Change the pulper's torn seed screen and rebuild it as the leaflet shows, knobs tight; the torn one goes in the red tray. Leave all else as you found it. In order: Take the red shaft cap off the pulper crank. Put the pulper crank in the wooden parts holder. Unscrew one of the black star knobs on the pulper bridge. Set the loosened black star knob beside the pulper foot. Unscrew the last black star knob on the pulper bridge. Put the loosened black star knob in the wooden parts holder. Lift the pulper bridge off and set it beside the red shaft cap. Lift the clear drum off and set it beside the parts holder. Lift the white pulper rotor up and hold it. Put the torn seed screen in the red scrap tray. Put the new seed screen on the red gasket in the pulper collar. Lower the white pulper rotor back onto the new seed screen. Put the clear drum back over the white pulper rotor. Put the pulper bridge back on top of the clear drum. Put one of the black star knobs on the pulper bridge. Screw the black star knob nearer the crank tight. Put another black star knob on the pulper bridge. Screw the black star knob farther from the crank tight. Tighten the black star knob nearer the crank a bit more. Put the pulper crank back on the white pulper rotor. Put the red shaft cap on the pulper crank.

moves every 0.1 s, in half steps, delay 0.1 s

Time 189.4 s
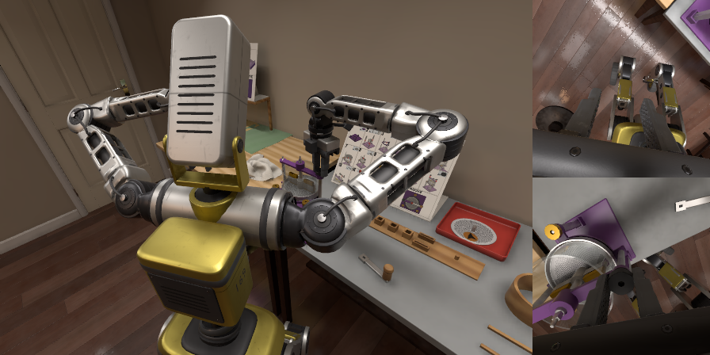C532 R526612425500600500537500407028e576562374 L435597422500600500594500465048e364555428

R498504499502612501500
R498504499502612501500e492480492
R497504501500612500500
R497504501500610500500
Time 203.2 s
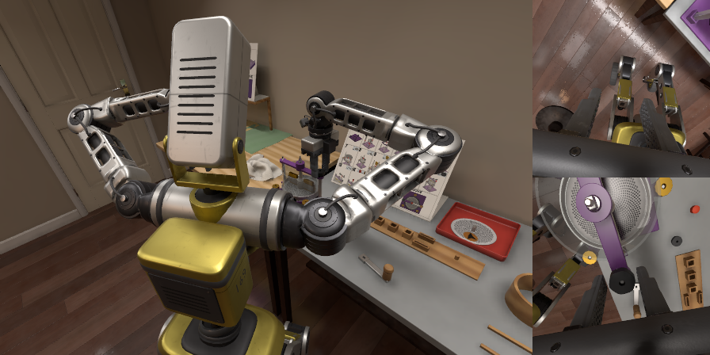C532 R526612425500600500578500562037e578572378 L435597422500600500594500465048e364555428

hold
R500500500500502500463
hold
hold
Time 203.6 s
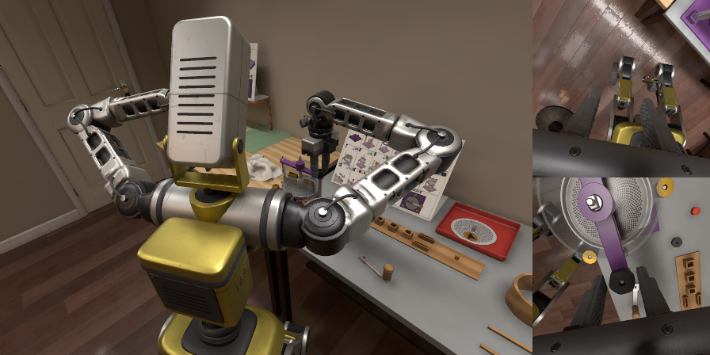C532 R526612425500600500577500564029e578572378 L435597422500600500594500465048e364555428

hold
R498500499500524500500
R498500499500568500500
R498500499500600500500e499484493
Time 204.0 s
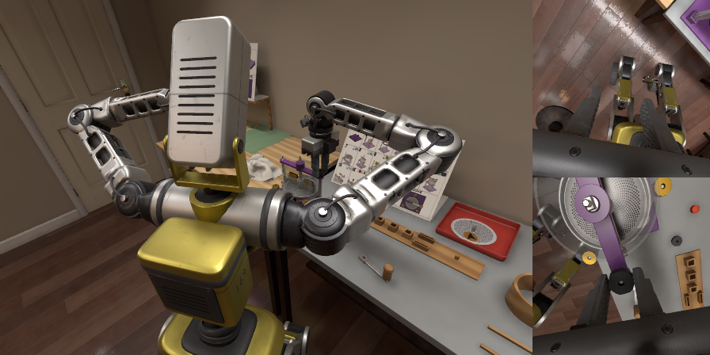C532 R526612425500600500581500558028e578572378 L435597422500600500594500465048e364555428

R498500499500612500500
R498500499500614500500
R498500499500612500500e499484493
R498500499500612500500
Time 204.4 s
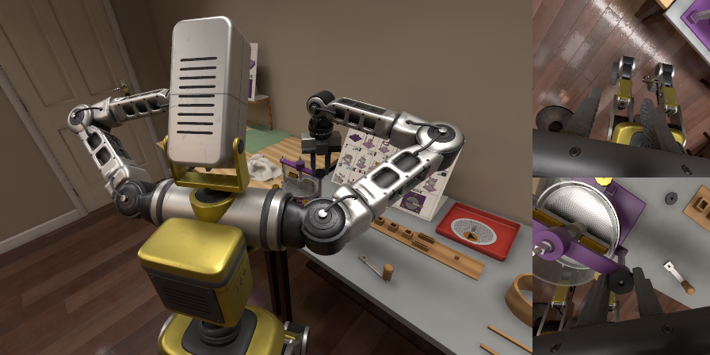C532 R526612425500600500599500484028e578569377 L435597422500600500594500465048e364555428

R498500499500612500500
R498500499500612500500e497482492
R498500499500614500500
R498500499500614500500
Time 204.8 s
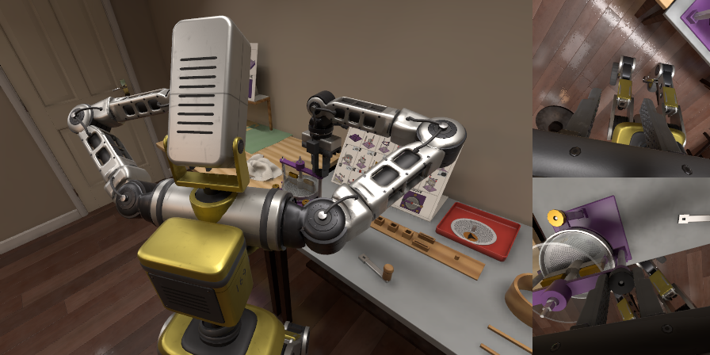C532 R526612425500600500555500416028e577566375 L435597422500600500594500465048e364555428

R498500499500612500500e496482494
R498500499500612500500
R497500501500612500500
R497500501500612500500e495480491
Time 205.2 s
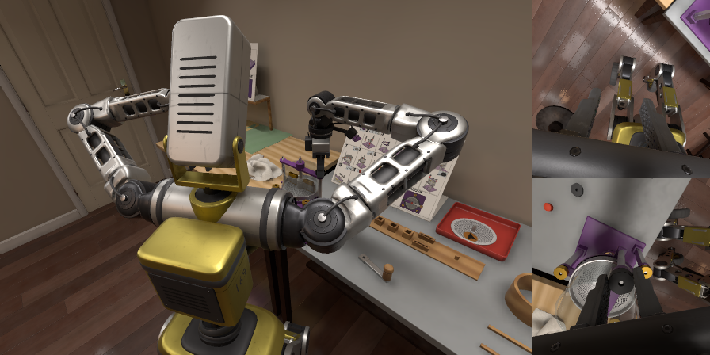C532 R526612425500600500474500403028e577562374 L435597422500600500594500465048e364555428

R497500501500612500500
R497500501500612500500
R497500501500612500500e492478492
R497500501500612500500
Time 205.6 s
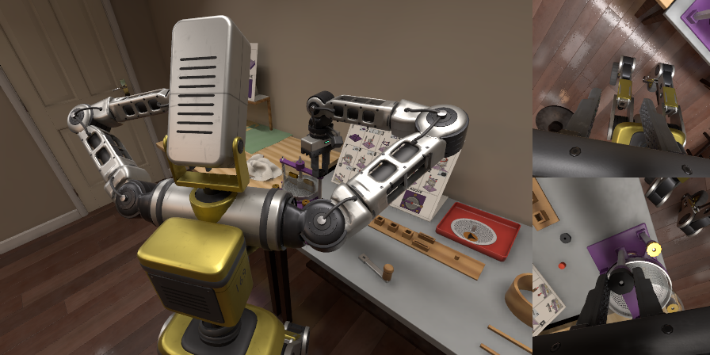C532 R526612425500600500416500445028e575559373 L435597422500600500594500465048e364555428

R497500501500612500500
R499500502500612500500e490478492
R499500502500612500500
R500500500500612500500
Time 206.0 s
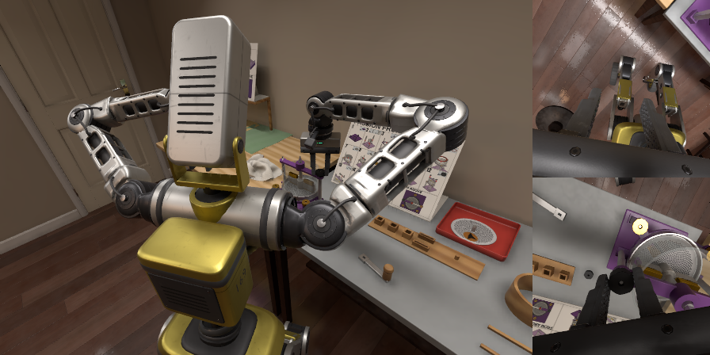C532 R526612425500600500403500525028e573554371 L435597422500600500594500465048e364555428

R500500500500612500500e486474492
R500500500500612500500
R500500500500612500500
R500502500500612500500
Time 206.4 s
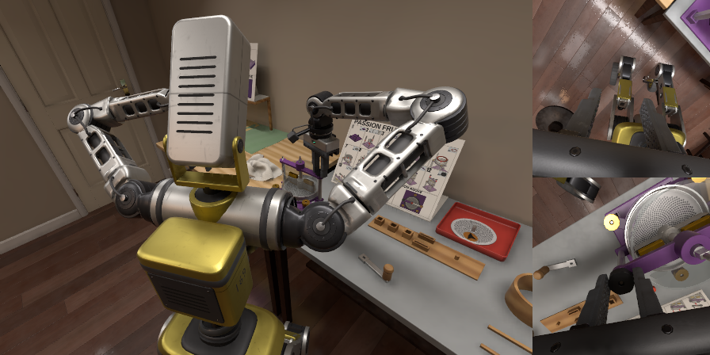C532 R526612425500600500463500593028e571549369 L435597422500600500594500465048e364555428

R500502500500612500500e478470491
R500500500500588500500
R500500500500544500500
hold
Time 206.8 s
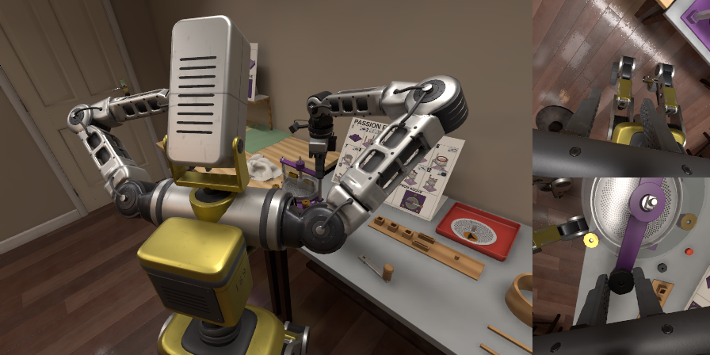C532 R526612425500600500538500592028e567544367 L435597422500600500594500465048e364555428

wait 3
R500502500
hold
hold
R500502500500500500514
R500502500500500500508
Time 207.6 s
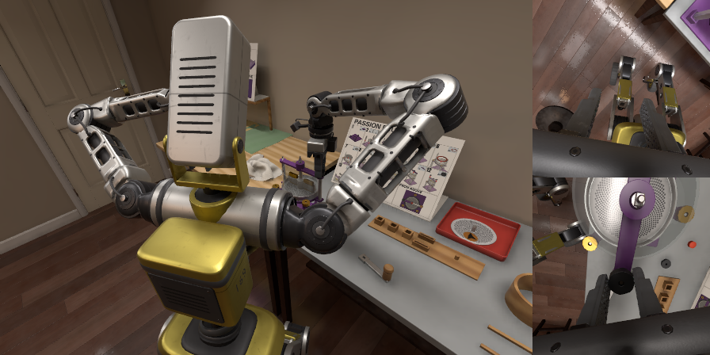C532 R526612425500600500543500590028e567543367 L435597422500600500594500465048e364555428

hold
hold
R500500500500474500500
R500500500500430500500
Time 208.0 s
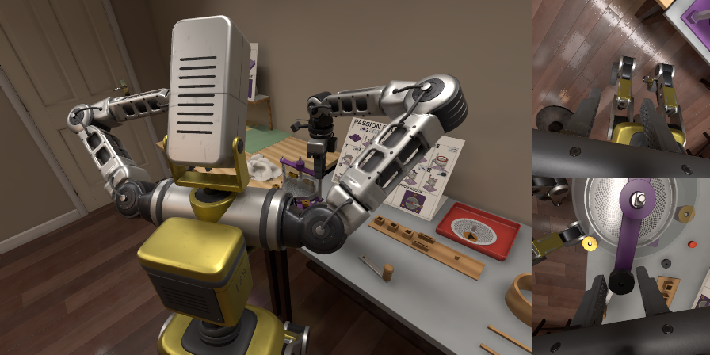C532 R526612425500600500543500590036e567543367 L435597422500600500594500465048e364555428

R500500500500400500500
R500500500500390500500
R500500500500388500500e514522508
R500502500500388500500
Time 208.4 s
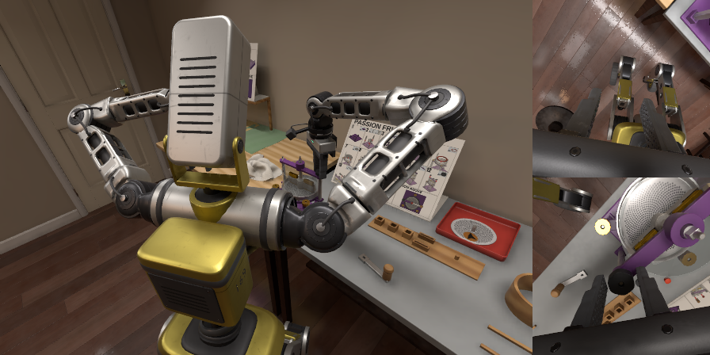C532 R526612425500600499469500595036e570548369 L435597422500600500594500465048e364555428

R500500500500388500500
R501500498500388500500
R500500500502388501500e509520504
R500502500500388500500
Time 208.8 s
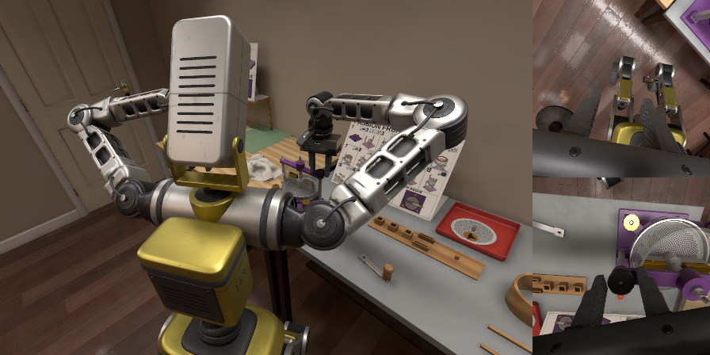C532 R526612425500600500414500550036e573554371 L435597422500600500594500465048e364555428

R500500500500388500500
R500500500500388500500e508518506
R500500500500388500500
R500500500500388500500
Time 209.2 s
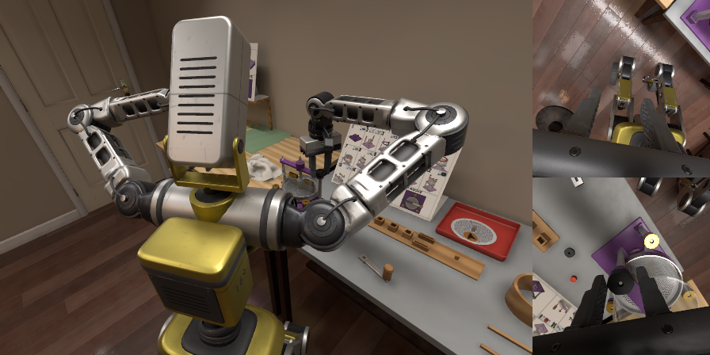C532 R526612425500600500408500460036e575558372 L435597422500600500594500465048e364555428

R500500500500390500500e507518505
R500500500500390500500
R500500500500388500500
R500502500500388500500e504514506
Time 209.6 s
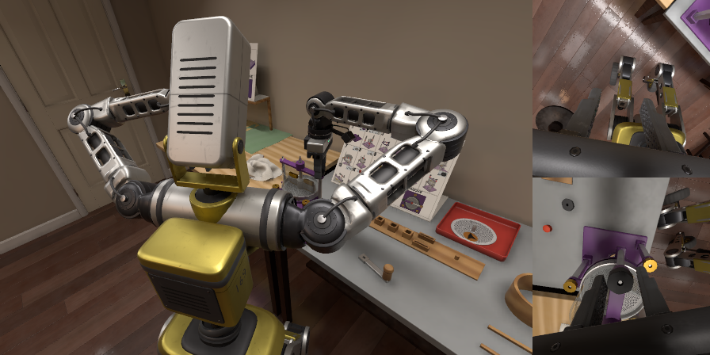C532 R526612425500600500467500405036e576562374 L435597422500600500594500465048e364555428

R500502500500388500500
R500500500500388500500
R500500500500388500500e504516506
R500500500500388500500
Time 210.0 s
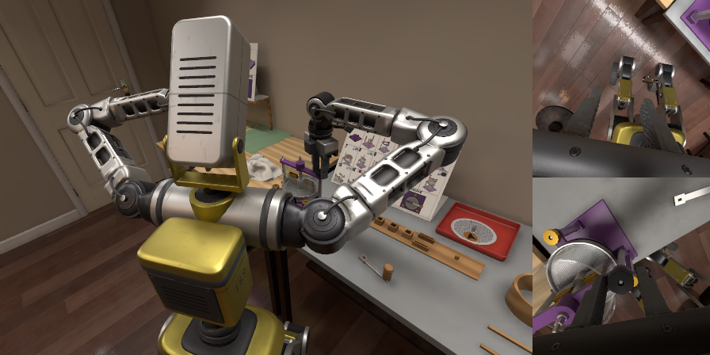C532 R526613425500600500548500412036e577566375 L435597422500600500594500465048e364555428

R500500500500388500500
R500500500500388500500e499512508
R500500500498388499500
R500500500500388500500
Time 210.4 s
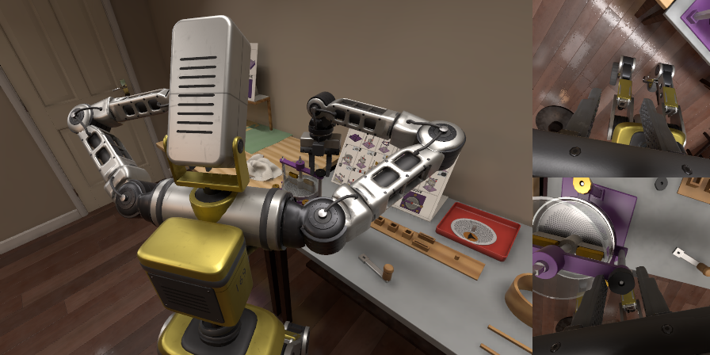C532 R526612425500600500597500477036e578569376 L435597422500600500594500465048e364555428

R500500500500388500500e503512503
R500500500500388500500
R500500500500412500500
R500500500500458500500
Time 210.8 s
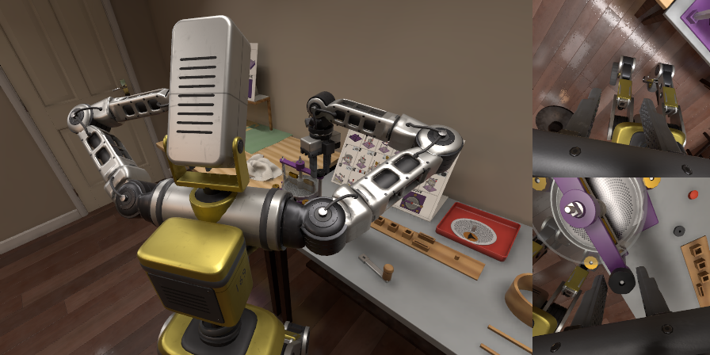C532 R526612425499600500583501555036e578572378 L435597422500600500594500465048e364555428

R500500500
hold
R500500500500500500500
hold
R500500500
R500500500500500500463
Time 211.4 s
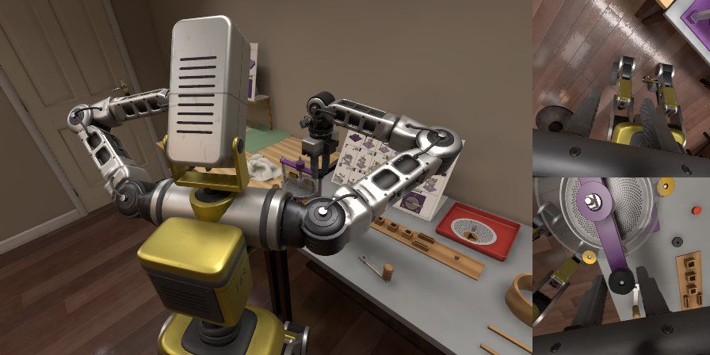C532 R526612425500600500577501564036e578573378 L435597422500600500594500465048e364555428

hold
hold
hold
R498500499500526500500
R498500499500570500500e500490496
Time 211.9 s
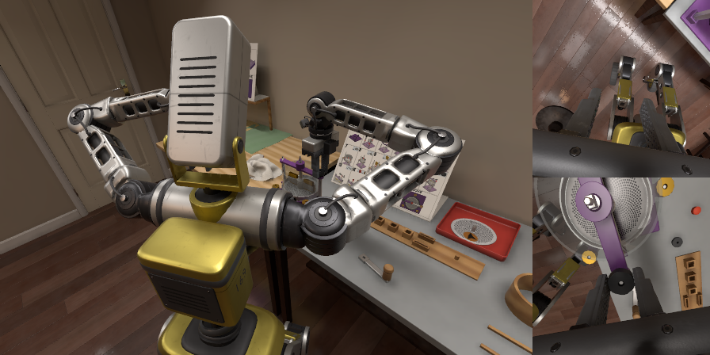C532 R526612425500600500577501564029e578573378 L435597422500600500594500465048e364555428

R498500499500600500500
R498500499500610500500e499484493
R498500499500612500500
R498500499500612500500
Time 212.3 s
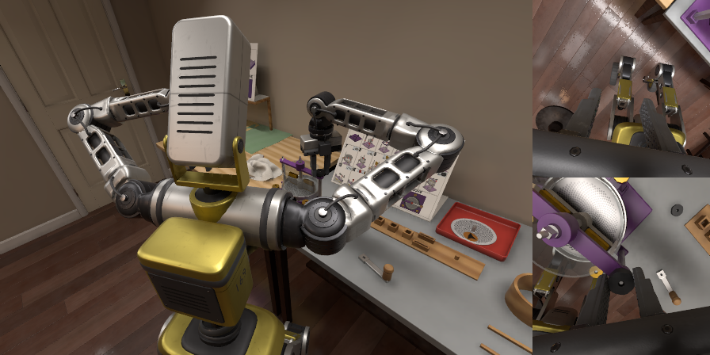C532 R526612425500600500600500505029e578570377 L435597422500600500594500465048e364555428

R498500499500612500500e497482492
R498500499500612500500
R498500499500612500500
R498500499500612500500e496480494
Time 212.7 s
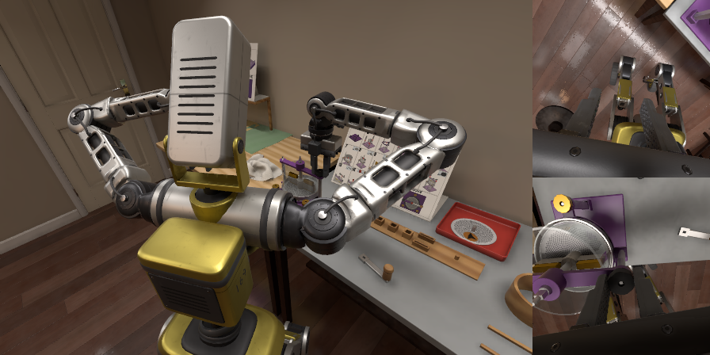C532 R526612425500600500571500429029e578567375 L435597422500600500594500465048e364555428

R498500499500612500500
R498500499500612500500
R498500499500612500500e494482493
R498500499500612500500
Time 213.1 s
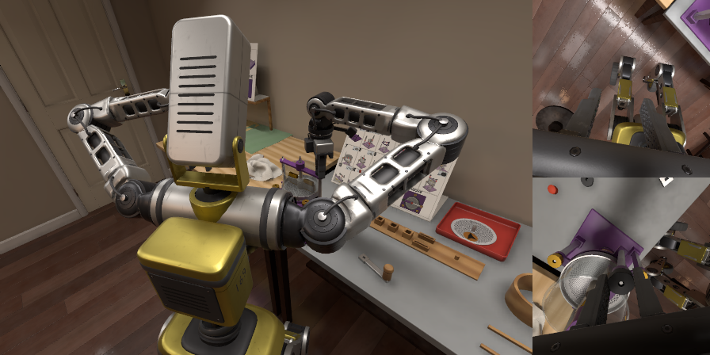C532 R526613425500600500495500400029e577564374 L435597422500600500594500465048e364555428

R498500499500612500500
R498500499500612500500e494480493
R498500499500612500500
R498500499500612500500
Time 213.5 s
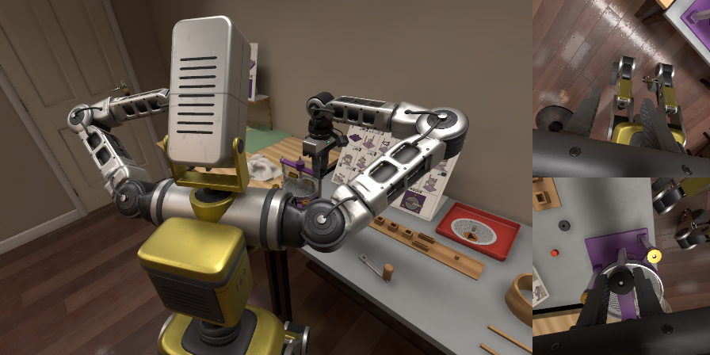C532 R526613425500600500423501437029e576560373 L435597422500600500594500465048e364555428

R498500499500612500500e492478492
R498498499500612500500
R498498499500612500500
R498498499500612500500e489478491
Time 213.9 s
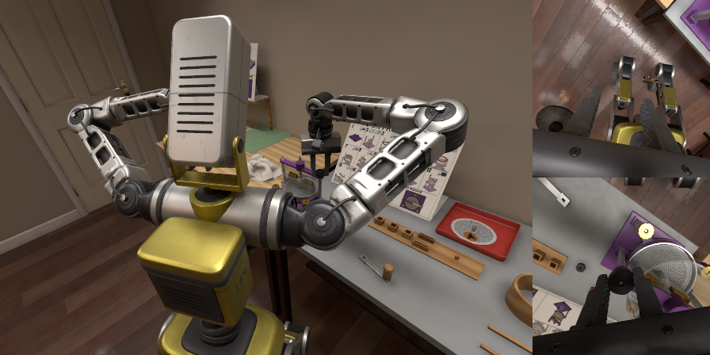C532 R526613425501600500401501515029e574555372 L435597422500600500594500465048e364555428

R498498499500612500500
R498498499500612500500
R498498499500612500500e487472490
R498498499500612500500
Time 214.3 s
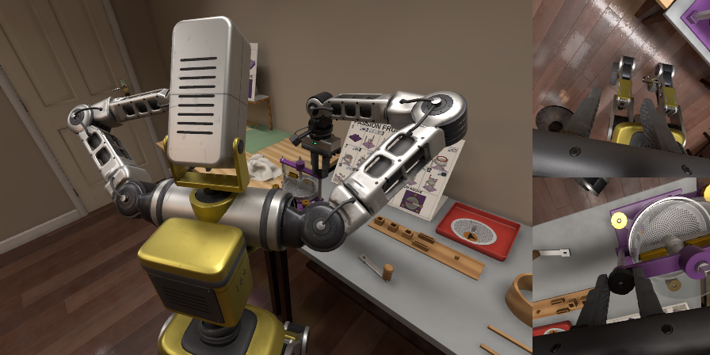C532 R526613425500600500436501577029e572551370 L435597423500600500594500465048e364555428

R498498499500612500500
R498498499500612500500
R498498499500588500500e484476491
R498498499500544500500
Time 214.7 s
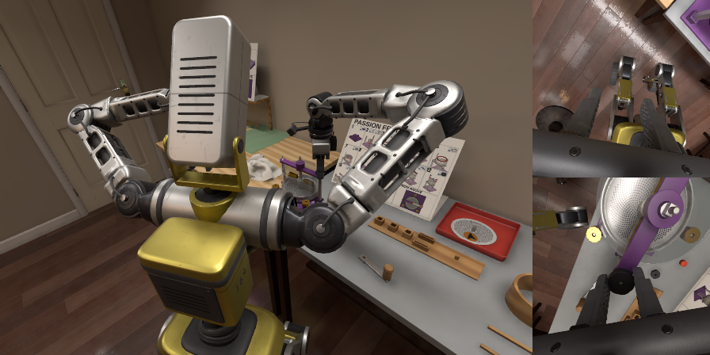C532 R526613425500600499524501597029e568546368 L435597422500600500594500465048e364555428

hold
hold
R500498500500498500519
hold
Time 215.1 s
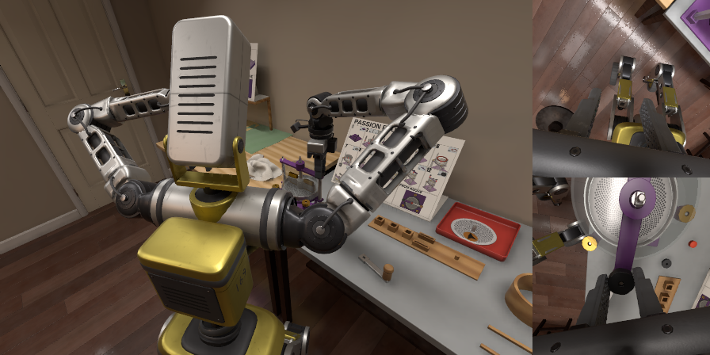C532 R526613425500600499543501590029e567544368 L435597423500600500594500465048e364555428

hold
hold
hold
hold
R502470501500498500500
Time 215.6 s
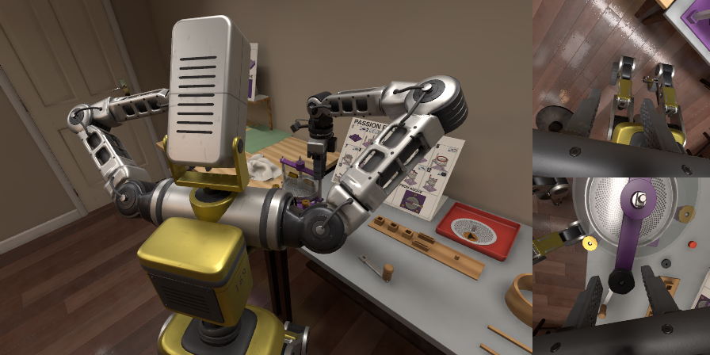C532 R526612425500600500542500591048e567544368 L435597422500600500594500465048e364555428

R507442503500492500500
R528450510500468500500
R551480519500442500500
R558526522500426500500
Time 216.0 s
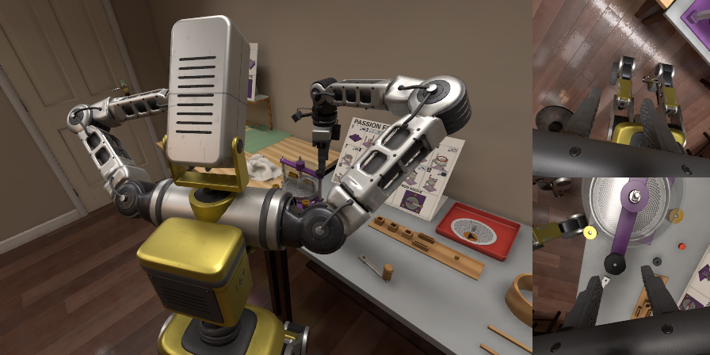C532 R530604426500600500527500596048e568544366 L435597422500600500594500465048e364555428

R552562520500420500500
R546582519500418500500e528548510
R544588518503418499500e524546510
R543592516503420499500
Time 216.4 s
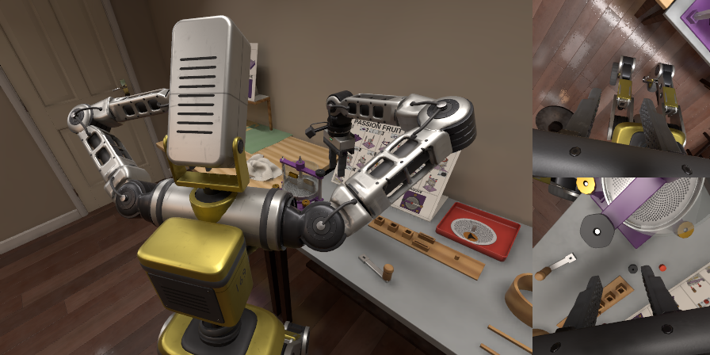C532 R541617431500600499468500595048e574554367 L435597422500600500594500465048e364555428

R541594515500420500500
R542594518500420500500e523564512
R542594518500420500500e521566511
R543594516502420501500e513552510
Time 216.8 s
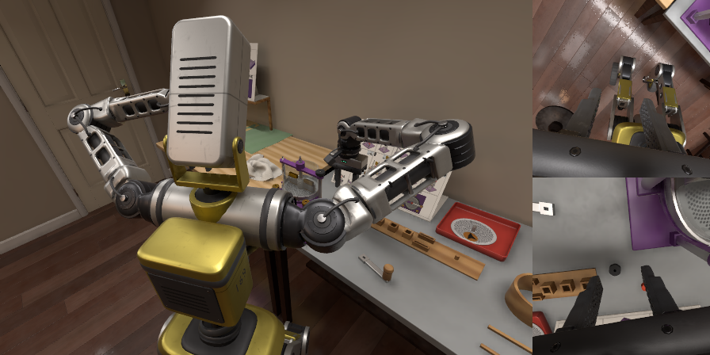C532 R549635434500600499425500566048e579566370 L435597422500600500594500465048e364555428

R541592515503418499500
R540588514503420499500
R538584514500426500500
R531570513500440500500
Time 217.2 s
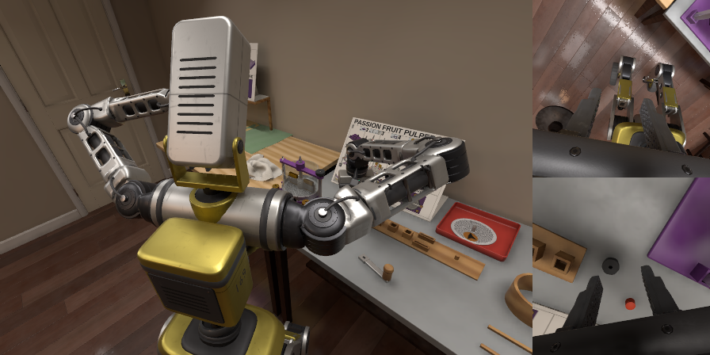C532 R559657438500600500400500506048e581576373 L435597422500600500594500465048e364555428

R524552510502456501500
R513528505503474499500
hold
hold
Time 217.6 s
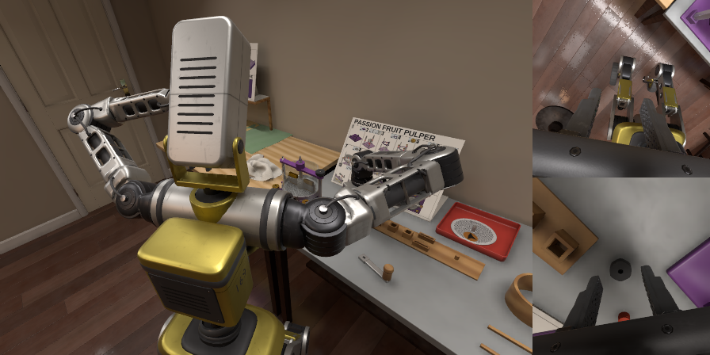C532 R563667439500600500402500478048e581582376 L435597422500600500594500465048e364555428

hold
R500516500
R500534500
R500538500
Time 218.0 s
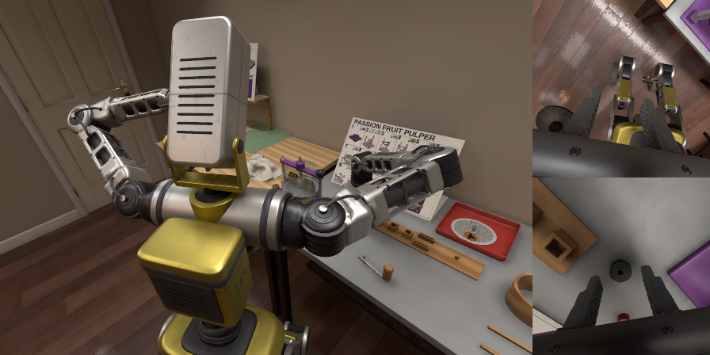C532 R563669439500600500402500478048e581583376 L435597422500600500594500465048e364555428

R500532500
R501518498
hold
R500500500
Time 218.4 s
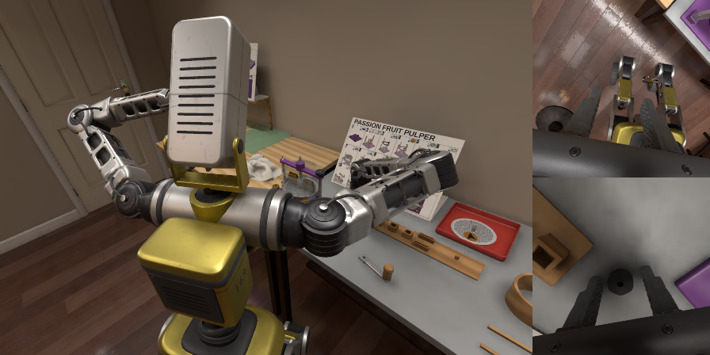C532 R563674439500600500402500478048e581586378 L435597422500600500594500465048e364555428

hold
R500500500499500502460
R502500501499500502460
R502500501500500500461
hold
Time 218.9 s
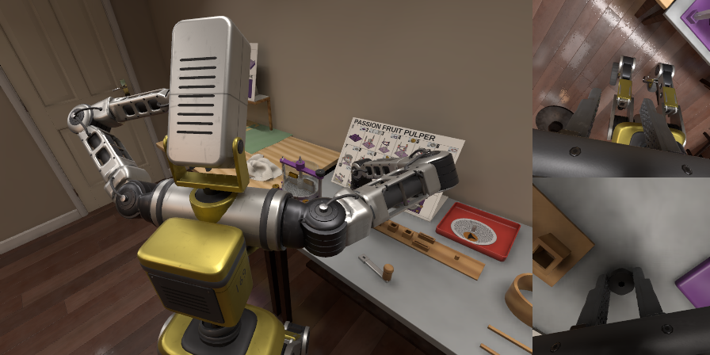C532 R564674439499600500402499478028e581586377 L435597422500600500594500465048e364555428

hold
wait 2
R500480500
R497458501500498500500
R490434502498478499500e499464491
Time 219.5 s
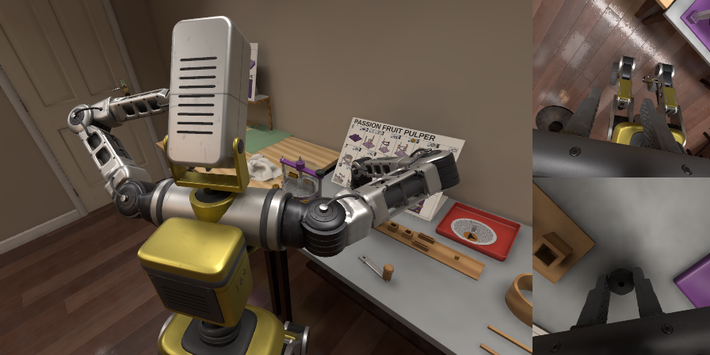C532 R564673439500600500402500478028e581585377 L435597423500600500594500465048e364555428

R481418505498456499500
R471412507500436500500
R465416507499424502500
R464418509498418499500
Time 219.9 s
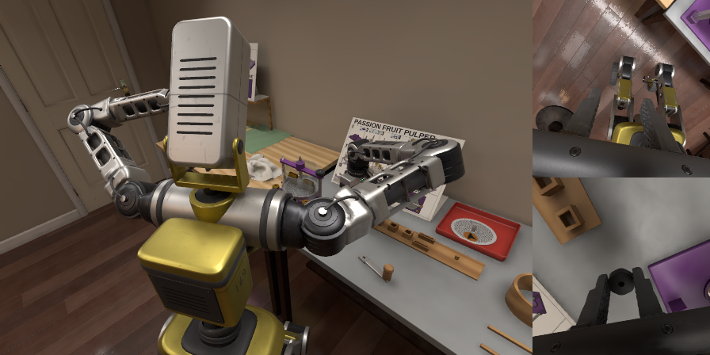C532 R559654440500600500417500444028e581578375 L435597422500600500594500465048e364555428

R463416511500418500500
R463416511500418500500
R462418508500418500500e485464511
R462418508500418500500
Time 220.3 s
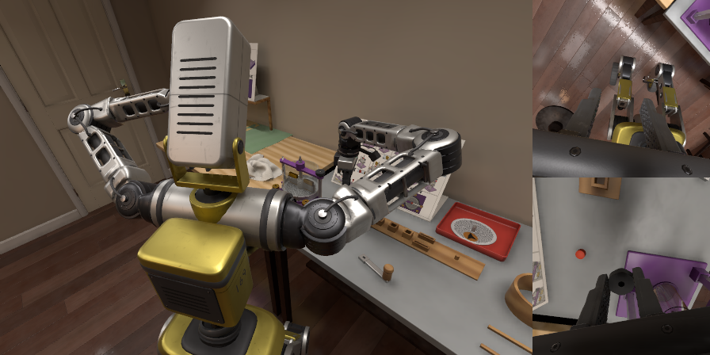C532 R551636442500600500464500407028e579573376 L435597422500600500594500465048e364555428

R464416509498418499500
R464418509498416499500
R463420511500416500500
R460424512500418500500
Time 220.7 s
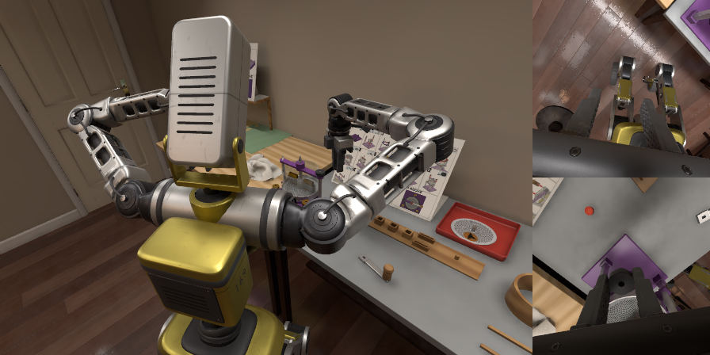C532 R543618444501600500526500403028e575566379 L435597422500600500594500465048e364555428

R457428510500418500500e473472523
R452436512500418500500e470474526
R446444514500418500500e465478531
R437460515498418499500e460484538
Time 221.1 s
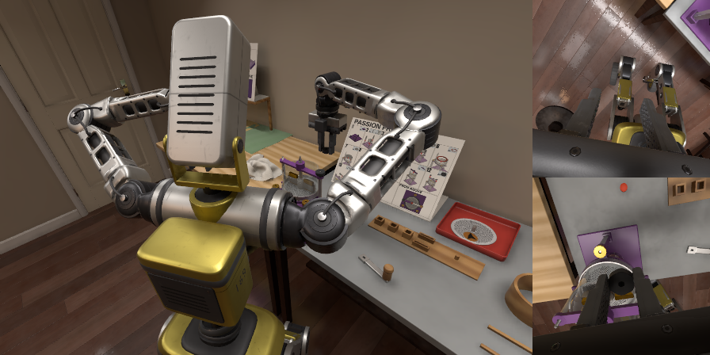C532 R533603447500600500577500436028e570560384 L435597422500600500594500465048e364555428

R428474518500418500500e459490541
R419490518500418500500e458498543
R414500520500418500500e452502547
R413510522500418500500e450508548
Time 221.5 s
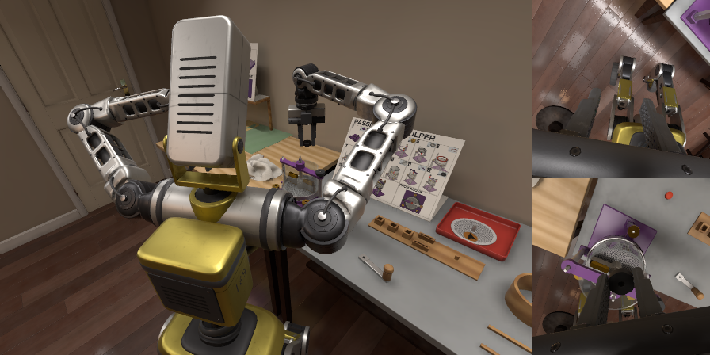C532 R517598451501600500600499492028e561558393 L435597422500600500594500465048e364555428

R417514522500420500500e449510544
R430516516500432500500e457510536
R445514512499448502500e465508527
R471508507501472503500e481504514
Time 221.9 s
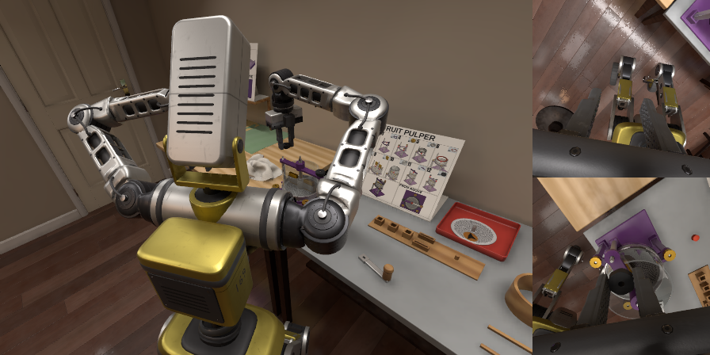C532 R500601455501600500589499545028e550560403 L435597422500600500594500465048e364555428

Re496504505
R500500500
R500500500500500500500
R500504500
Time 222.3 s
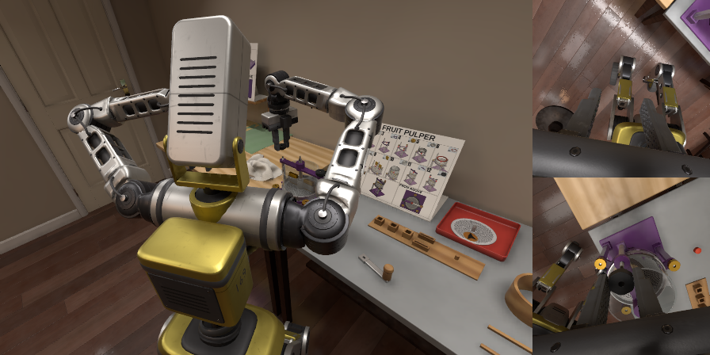C532 R498602455500600500586500552028e548561404 L435597422500600500594500465048e364555428

R500520500
R502538501
R502538501
R500528500
